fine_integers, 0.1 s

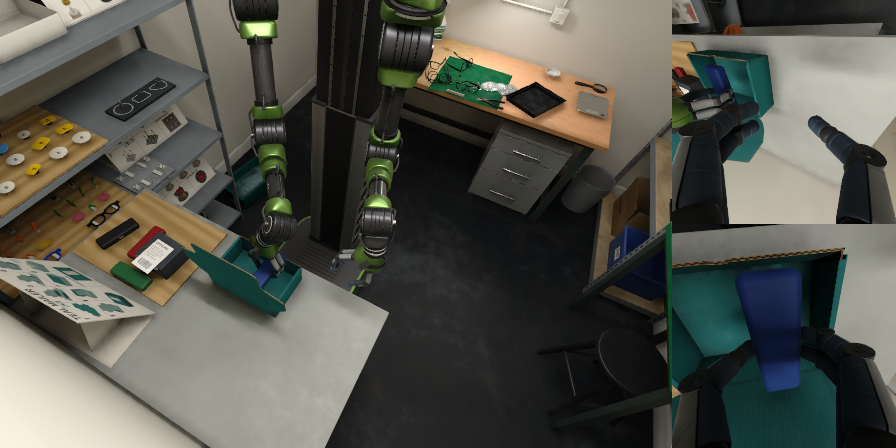R 507 52 920, 13 12 -98, 0 99 13, 44, tips 0 -38 145, 12 23 146, -12 23 146. L 442 289 1002, 24 -47 -85, 14 88 -45, 54, tips 0 36 145, 12 -35 146, -12 -35 146. Base. Camera 957 467 1979, -55 -24 -80, -47 88 6
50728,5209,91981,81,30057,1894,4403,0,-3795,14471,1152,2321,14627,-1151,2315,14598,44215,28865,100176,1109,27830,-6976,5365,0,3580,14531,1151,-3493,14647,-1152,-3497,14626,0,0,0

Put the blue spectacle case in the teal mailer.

51152,4783,86612,66,29893,1886,2909,0,-1045,13758,1152,309,13922,-1151,304,13898,44221,28872,100170,1112,27830,-6963,5452,0,3586,14533,1152,-3531,14652,-1151,-3534,14631,-1,-12,-3
